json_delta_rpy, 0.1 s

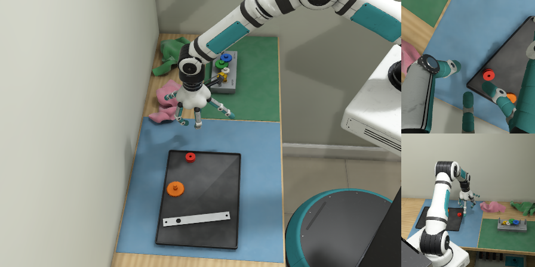R 590 319 122, 0 0 -100, -26 97 0, 46, tips 0 -31 147, 113 -36 129, 18 25 146, -18 25 147, -113 -37 129. Camera -72 1106 1307, 40 -49 -78, -80 -60 -3

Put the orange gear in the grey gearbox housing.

{"arm": {"position": {"x": -5.2, "y": 15.8, "z": -0.9}, "rotation": {"roll": -0.2, "pitch": 0.0, "yaw": 0.9}}}
